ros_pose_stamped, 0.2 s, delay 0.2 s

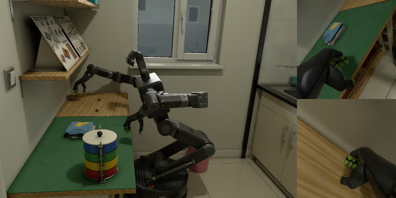R 618 -298 80, 0 0 -100, 100 -5 0, 35, tips 15 22 124, 21 72 125, 4 72 126, -13 72 121, -28 74 109. L 228 434 65, 1 -1 -100, -87 50 -1, 50, tips 15 -15 125, 21 -79 126, 4 -80 125, -13 -79 122, -27 -82 109. Base. Camera 351 1774 700, -14 -94 -31, -99 14 3
right_pose: {position: {x: 0.6184, y: -0.2982, z: 0.0801}, orientation: {x: 0.723, y: 0.690, z: -0.001, w: 0.002}}
right_gripper: {position: 0.0350}
right_thumb: {thumb_x: 0.0146, thumb_y: 0.0217, thumb_z: 0.1243}
right_index: {index_x: 0.0207, index_y: 0.0719, index_z: 0.1251}
right_middle: {middle_x: 0.0041, middle_y: 0.0717, middle_z: 0.1257}
right_ring: {ring_x: -0.0126, ring_y: 0.0724, ring_z: 0.1213}
right_little: {little_x: -0.0279, little_y: 0.0744, little_z: 0.1089}
left_pose: {position: {x: 0.2275, y: 0.4337, z: 0.0655}, orientation: {x: -0.501, y: 0.865, z: -0.004, w: 0.001}}
left_gripper: {position: 0.0497}
left_thumb: {thumb_x: 0.0149, thumb_y: -0.0147, thumb_z: 0.1245}
left_index: {index_x: 0.0209, index_y: -0.0793, index_z: 0.1257}
left_middle: {middle_x: 0.0038, middle_y: -0.0796, middle_z: 0.1254}
left_ring: {ring_x: -0.0127, ring_y: -0.0793, ring_z: 0.1219}
left_little: {little_x: -0.0273, little_y: -0.0821, little_z: 0.1091}
base: {forward: 0.0000, left: 0.0000, turn_left: 0.000}

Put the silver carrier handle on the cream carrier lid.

right_pose: {position: {x: 0.6267, y: -0.3127, z: 0.0757}, orientation: {x: 0.724, y: 0.690, z: -0.001, w: 0.002}}
right_gripper: {position: 0.0355}
right_thumb: {thumb_x: 0.0146, thumb_y: 0.0213, thumb_z: 0.1245}
right_middle: {middle_x: 0.0041, middle_y: 0.0719, middle_z: 0.1258}
right_ring: {ring_x: -0.0126, ring_y: 0.0723, ring_z: 0.1214}
right_little: {little_x: -0.0278, little_y: 0.0742, little_z: 0.1089}
left_pose: {position: {x: 0.2276, y: 0.4338, z: 0.0654}, orientation: {x: -0.501, y: 0.865, z: -0.004, w: 0.000}}
left_gripper: {position: 0.0499}
left_thumb: {thumb_x: 0.0150, thumb_y: -0.0145, thumb_z: 0.1245}
left_index: {index_x: 0.0209, index_y: -0.0791, index_z: 0.1257}
left_middle: {middle_x: 0.0038, middle_y: -0.0793, middle_z: 0.1253}
left_ring: {ring_x: -0.0127, ring_y: -0.0795, ring_z: 0.1219}
left_little: {little_x: -0.0272, little_y: -0.0813, little_z: 0.1090}
